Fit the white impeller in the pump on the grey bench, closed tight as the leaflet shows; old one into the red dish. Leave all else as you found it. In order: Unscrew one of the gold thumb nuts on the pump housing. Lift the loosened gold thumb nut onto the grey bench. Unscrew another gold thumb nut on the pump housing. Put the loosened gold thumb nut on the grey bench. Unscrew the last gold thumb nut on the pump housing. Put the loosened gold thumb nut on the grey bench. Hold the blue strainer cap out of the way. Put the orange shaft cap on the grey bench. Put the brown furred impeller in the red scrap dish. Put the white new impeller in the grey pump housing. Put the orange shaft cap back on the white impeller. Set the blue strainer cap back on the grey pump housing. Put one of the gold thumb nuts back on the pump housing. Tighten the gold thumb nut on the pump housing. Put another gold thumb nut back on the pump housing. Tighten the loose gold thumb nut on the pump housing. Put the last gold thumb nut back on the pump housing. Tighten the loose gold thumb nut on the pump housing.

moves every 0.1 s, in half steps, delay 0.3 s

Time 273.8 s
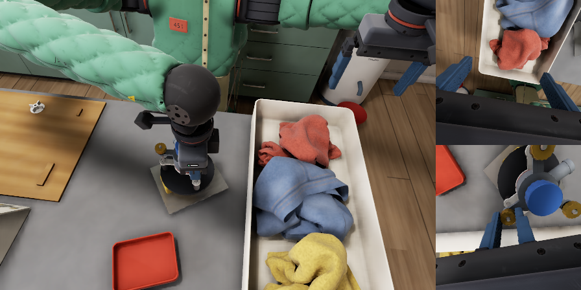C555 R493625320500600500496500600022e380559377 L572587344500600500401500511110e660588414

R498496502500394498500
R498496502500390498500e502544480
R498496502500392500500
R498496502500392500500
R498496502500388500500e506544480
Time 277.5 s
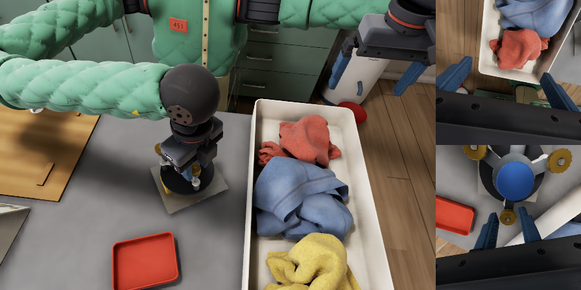C555 R493625320500600500567500574033e379597366 L572587344500600500401500511110e660588414

R498498502500566500500e506494499
R498498502500598500500
R498496502500608500500e504490500
R498496502500612500500
R498496502498610500500e506486501
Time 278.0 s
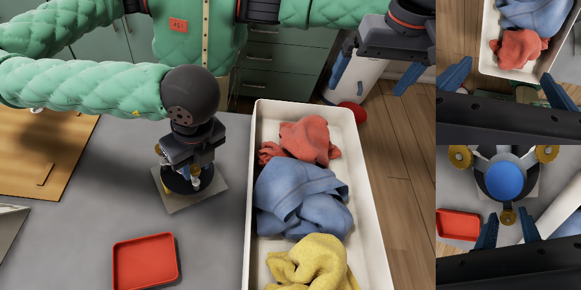C555 R493625319500600500586500551033e379596366 L572587344500600500401500511110e660588414

R500498502498608500500
R498496504500612500500e506484501
R498496504500610500500
R498494502500608500500e508482501
R500498502500608498500
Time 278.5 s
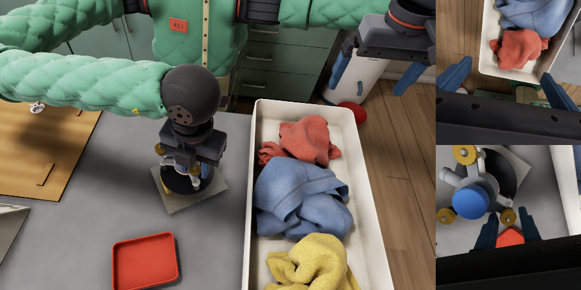C555 R493625319500600500590500457033e378592367 L572587344500600500401500511110e660588414

R498496502500612500500
R498496502500612500500e508484501
R500498502500610500500
R498498504500610500500e508480503
R498496504500608500500
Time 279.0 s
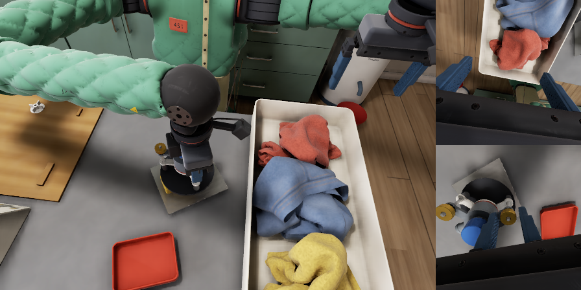C555 R493625319499600500514500401033e378587368 L572587344500600500401500511110e660588414

R498494502498610500500
R500496502500610500500e510480501
R498498502500612500500
R498496502500610500500e510478503
R498498504500608500500
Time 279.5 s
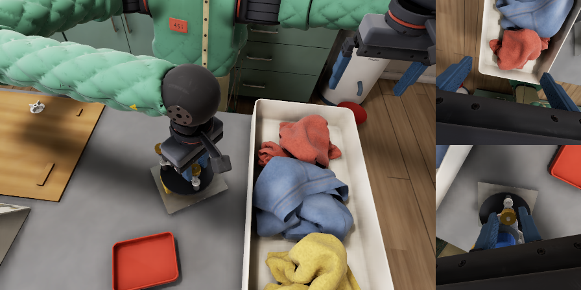C555 R493625319499600500426500433033e378581370 L572587344500600500401500511110e660588414

R500494502498610500500e512476505
R500498502498608500500
R498496502500608498500e512474505
R498498502500586498500
R498496504500544500500
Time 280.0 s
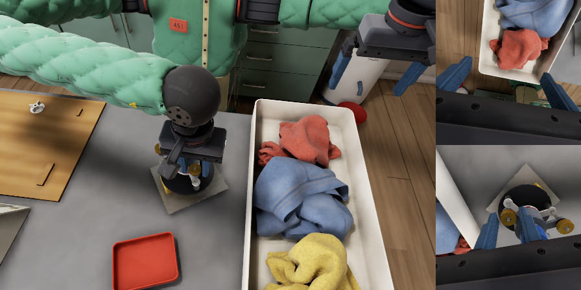C555 R493625319499600500403499525033e378573372 L572587344500600500401500511110e660588414

hold
R498496502
R498496502500500500467
hold
hold
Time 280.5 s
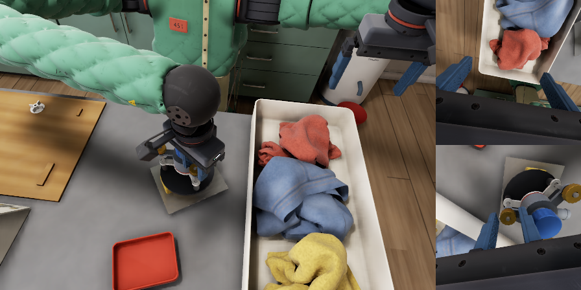C555 R493625320500600501427499568033e379568374 L572587344500600500401500511110e660588414

hold
R498496502498476500500
R498496502498434498500
R498496502500402498500e506538482
R498496502500392500500
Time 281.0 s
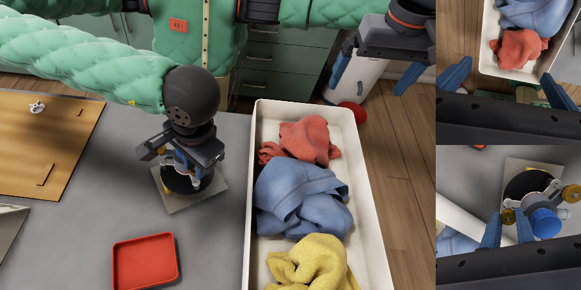C555 R493625319500600501426499567022e379568374 L572587344500600500401500511110e660588414

R500496502500390500500
R498496502500390500500e507538485
R498496502500390500500
R498496502500392500500e509532487
R498496502500388500500
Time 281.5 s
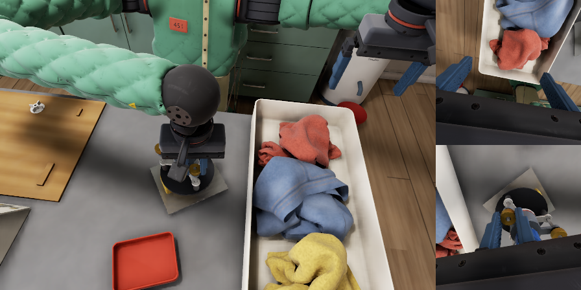C555 R493625319500600500401500486022e378575372 L572587344500600500401500511110e660588414

R500496502500390500500e509532487
R500496502500390500500
R500496502500390500500e509530489
R500496502500392500500
R498496502500388500500e511528489
